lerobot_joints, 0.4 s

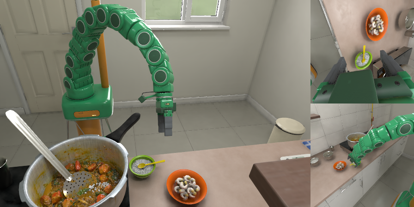R joints -43 12 -1 21 -31 15 -28, 658 430 149, 52 -3 -85, 85 5 52, 94. Camera 1270 277 652, -84 15 -51, 16 99 2
{"j1.pos": -43.1, "j2.pos": 11.8, "j3.pos": -1.1, "j4.pos": 20.7, "j5.pos": -31.3, "j6.pos": 14.7, "j7.pos": -28.1, "grip.pos": 100}

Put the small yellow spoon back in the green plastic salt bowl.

{"j1.pos": -39.6, "j2.pos": 9.2, "j3.pos": -7.4, "j4.pos": 24.8, "j5.pos": -31.0, "j6.pos": 8.7, "j7.pos": -19.1, "grip.pos": 99}
